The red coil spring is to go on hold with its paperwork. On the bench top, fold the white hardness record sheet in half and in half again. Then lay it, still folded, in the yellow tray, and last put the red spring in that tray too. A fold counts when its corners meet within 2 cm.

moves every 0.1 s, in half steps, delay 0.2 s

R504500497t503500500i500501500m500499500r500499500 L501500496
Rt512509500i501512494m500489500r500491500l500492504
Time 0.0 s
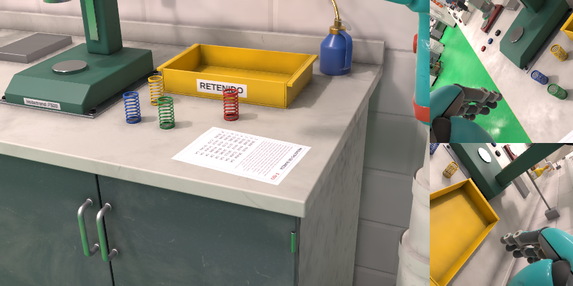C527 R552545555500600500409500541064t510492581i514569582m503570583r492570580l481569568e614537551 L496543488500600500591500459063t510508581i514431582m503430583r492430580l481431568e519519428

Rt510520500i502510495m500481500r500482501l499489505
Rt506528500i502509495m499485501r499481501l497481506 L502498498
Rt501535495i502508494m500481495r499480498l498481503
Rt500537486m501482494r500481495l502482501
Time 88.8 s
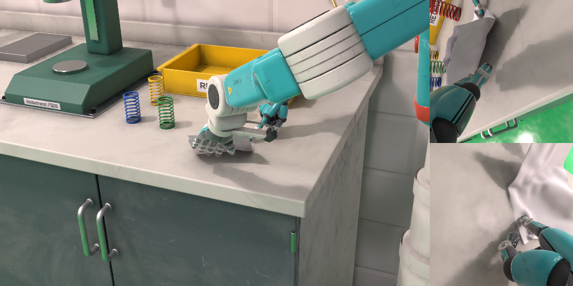C527 R524615495521598507408522468000t521555558i517596562m503527542r493524539l486525536e574564531 L494608447476595478509480402020t536431549i518405564m503398567r489403563l474418555e527544399

hold
L504480485500498502500
L504458475497498505500
L511434482491496509500
L518420501484494513500
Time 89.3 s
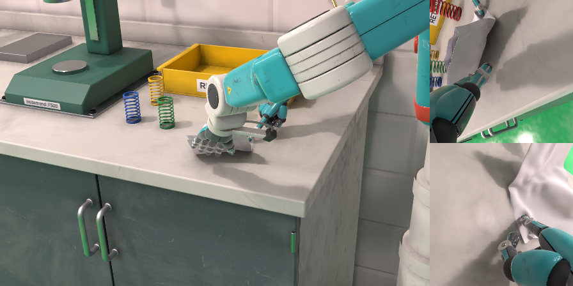C527 R524615495520598507408522468000t521555558i517597562m503527542r493524539l486525536e574564532 L494604445475594477510480403020t536431549i518405564m503398567r489403563l474418555e529542396

L526424532476492516500
L530442558470494517500
L533468576470496515500
L535492579472496513500
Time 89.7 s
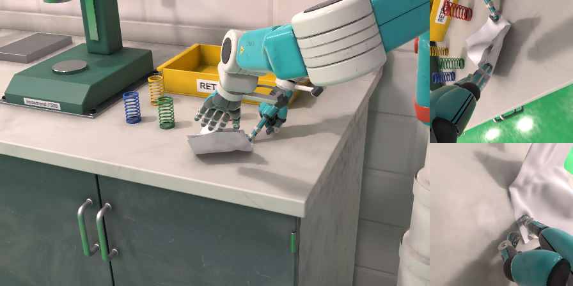C527 R524615495521598507408522468000t521555558i517597561m503527542r493524539l486525536e574564531 L497591448468588465517468407020t536431549i518405564m503398567r489403563l474418555e527539398

L530528570481498509500
L523560555e483530570
L515576532
L508574515
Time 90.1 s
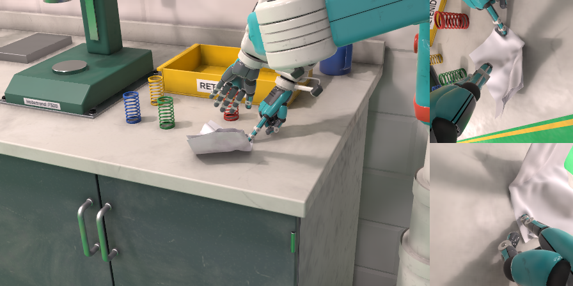C527 R524615495521598507408522468000t521555558i518597561m503527542r493524539l486525536e574564531 L503594464462578450521455413020t536431549i518405564m503398567r489403563l474418555e520543415

L505556505
L502538500
L502528498
L502522498
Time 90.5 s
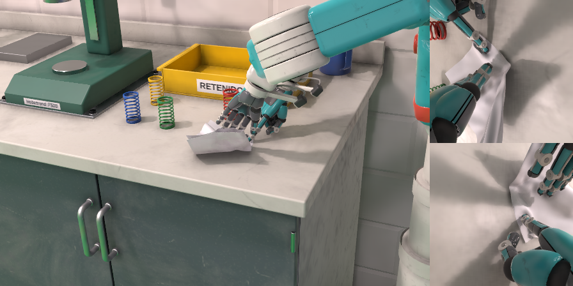C527 R524615495521598507408522468000t521555558i517597561m503527542r493524539l486525536e574564532 L504606467462578450521455413020t536431549i518405564m503398567r489403563l474418555e521549420

L502512500
hold
Li501500500
Lm502501501
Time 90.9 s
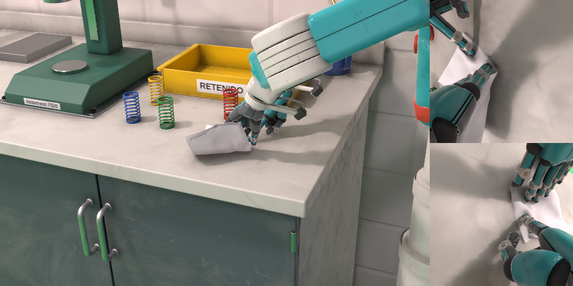C527 R524615495521598507408522468000t521555558i517597561m503527542r493524539l486525536e574564531 L504609466462578451521456413020t536431549i516405564m502398567r489403563l474418555e521551420

Li502500500
hold
Lm502501501
L499502496500498498500m502502501
L494502489502498498500i503500500
L487504484504498497500
L485504480504498497500i501501501m501502503
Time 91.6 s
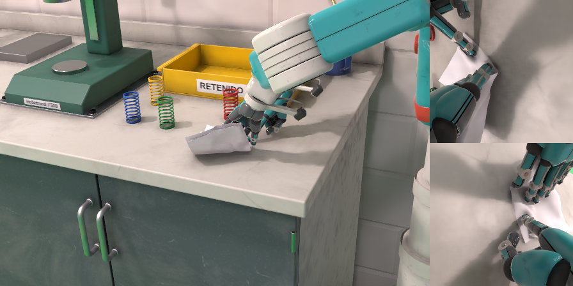C527 R524615495521598507408522468000t521555558i517597561m503527542r493524539l486525536e574564531 L504609466463579451521456413020t536431549i517405564m503398566r489403563l474418555e521551419

L486504478504498497500
L486504478504496499500i499503503m499503504
L487504480506496499500i499504504m498504504
L487504480508496497500t498499500i498504504m498504505
